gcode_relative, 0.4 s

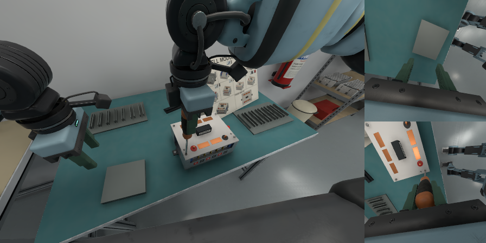R 385 -59 248, -1 -1 -100, -99 -15 1, 29. L 371 195 193, -1 0 -100, -98 -21 1, 52. Base. Head -9 47. Camera 185 -12 477, 67 -10 -73, -15 -99 0

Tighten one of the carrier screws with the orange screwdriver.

T1 G91 G1 X-1.7 Y0.7 Z-0.1 A-0.2 B-0.1 C-48.0 S0.0
